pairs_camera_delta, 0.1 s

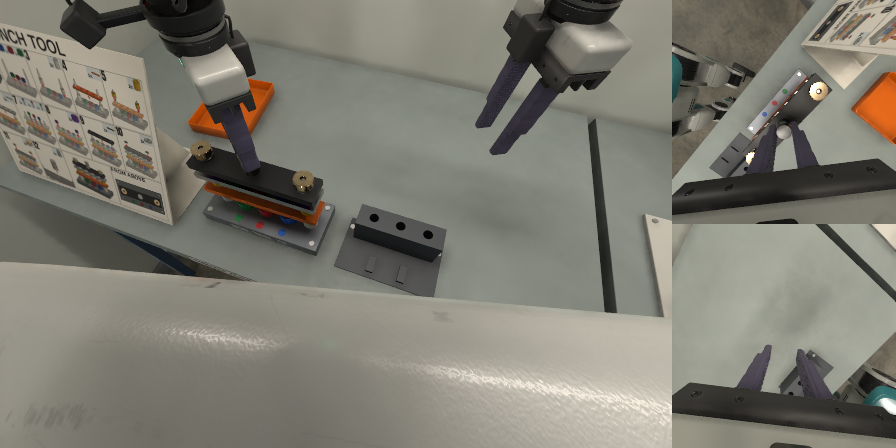R 245 -142 426, 0 47 88, 16 87 -46, 46. L -138 -106 420, 0 47 88, -51 -76 41, 26. Base. Head 5 62. Camera 508, 0 -47 -88

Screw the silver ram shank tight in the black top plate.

R: position x=+0 y=+0 z=+0 rotation rx=+0.0 ry=+0.0 rz=-0.1 | L: position x=+0 y=+0 z=+0 rotation rx=+0.0 ry=+12.7 rz=+23.9 grip=-10 | base forward=+0 left=+0 turn_left=+0.0
